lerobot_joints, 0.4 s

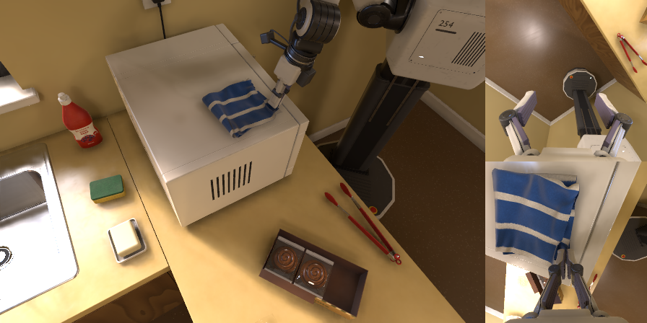R joints 163 32 109 -55 -57 139, 487 -463 307, 7 -24 -97, -88 45 -17, 2. L joints 155 0 86 0 -69 0, 564 247 400, 0 0 -100, 0 -100 0, 96. Torso joints 774. Camera 1034 -419 844, -54 -12 -84, -27 96 4
{"right_j1.pos": 162.7, "right_j2.pos": 32.1, "right_j3.pos": 109.1, "right_j4.pos": -54.6, "right_j5.pos": -56.8, "right_j6.pos": 139.4, "right_grip.pos": 2, "left_j1.pos": 155.0, "left_j2.pos": 0.0, "left_j3.pos": 85.9, "left_j4.pos": 0.0, "left_j5.pos": -69.0, "left_j6.pos": 0.0, "left_grip.pos": 100, "t1.pos": 774.3}

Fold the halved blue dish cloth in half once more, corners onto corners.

{"right_j1.pos": 163.1, "right_j2.pos": 30.2, "right_j3.pos": 113.8, "right_j4.pos": -62.7, "right_j5.pos": -53.9, "right_j6.pos": 149.3, "right_grip.pos": 1, "left_j1.pos": 155.0, "left_j2.pos": 0.1, "left_j3.pos": 85.9, "left_j4.pos": -0.1, "left_j5.pos": -68.9, "left_j6.pos": 0.0, "left_grip.pos": 100, "t1.pos": 774.3}
